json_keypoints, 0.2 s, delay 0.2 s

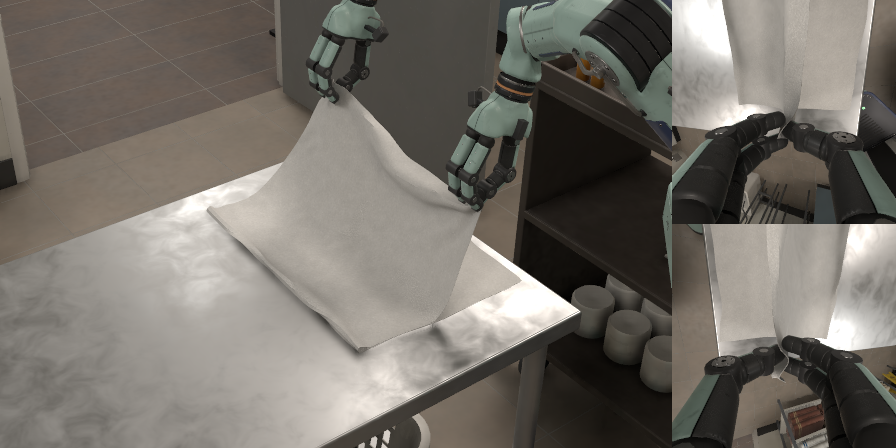R 800 -355 205, 25 24 -94, 66 66 35, 0, tips 0 -9 174, 15 6 173, -15 7 174. L 516 -43 202, 25 23 -94, -67 -66 -34, 0, tips 0 8 174, 15 -7 174, -15 -5 173. Camera 483 1478 1191, 14 -81 -57, -99 -17 0
{"right": {"points": [770.0, -384.0, 317.7, 793.2, -361.5, 201.7, 806.4, -348.2, 208.7], "thumb": [0.0, -9.1, 174.3], "index": [15.2, 6.2, 173.0], "middle": [-15.2, 7.2, 173.7]}, "left": {"points": [485.9, -71.5, 314.4, 509.1, -50.0, 198.2, 522.4, -36.7, 205.0], "thumb": [0.0, 8.1, 173.7], "index": [15.2, -7.1, 173.6], "middle": [-15.2, -5.5, 172.8]}}

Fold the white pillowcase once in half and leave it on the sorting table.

{"right": {"points": [769.1, -385.3, 331.1, 792.0, -362.7, 215.1, 805.3, -349.4, 222.0], "thumb": [0.0, 0.2, 169.9], "index": [15.2, -1.8, 168.9], "middle": [-15.2, -2.3, 169.1]}, "left": {"points": [487.1, -69.5, 328.7, 510.1, -47.8, 212.6, 523.5, -34.5, 219.4], "thumb": [0.0, -0.5, 170.2], "index": [15.2, 1.6, 169.2], "middle": [-15.2, 1.3, 169.8]}}
